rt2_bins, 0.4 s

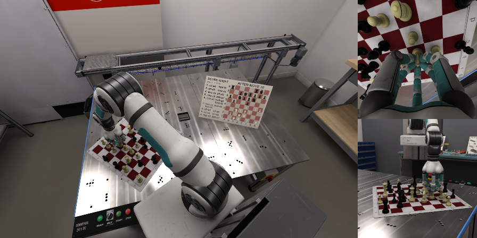R 624 162 55, 0 0 -100, 73 68 0, 12, tips 0 -17 145, 16 -2 147, 8 9 146, -8 12 145, -9 -4 146. Base. Camera 5 144 902, 50 -36 -78, -58 -81 0

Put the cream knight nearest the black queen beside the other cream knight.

0 129 128 126 128 128 128 229 128 125 129 133 129 130 131 131 130 125 131 129 124 126 130 128 128 128
